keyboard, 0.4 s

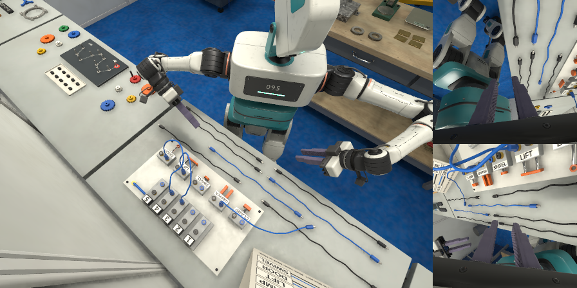R -81 710 497, 59 71 -38, -26 61 75, 28. L 338 761 380, -49 74 45, -67 1 -74, 28. Base. Camera 1767, 0 87 49, 100 0 0

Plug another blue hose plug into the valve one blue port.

R> d58 r4 s25 k8 q13 j5
